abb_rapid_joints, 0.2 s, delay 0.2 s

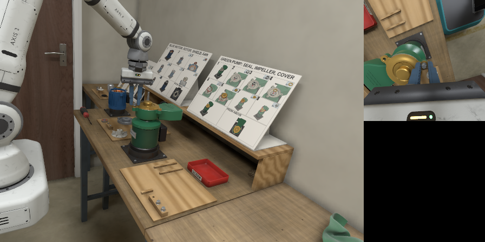R joints -19 13 111 0 57 -56, 487 147 1007, -1 -1 -100, -97 25 1, 16. Torso joints 455. Camera 137 -709 1292, 52 78 -35, 85 -51 14
MoveAbsJ [-19.1,12.9,111.1,-0.3,56.6,-56.4], vmax, fine, tool0;
g_MoveTo 15.9;
Set_torso [455.0];

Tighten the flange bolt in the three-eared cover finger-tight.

MoveAbsJ [-19.2,12.8,111.1,-0.5,56.7,-110.5], vmax, fine, tool0;
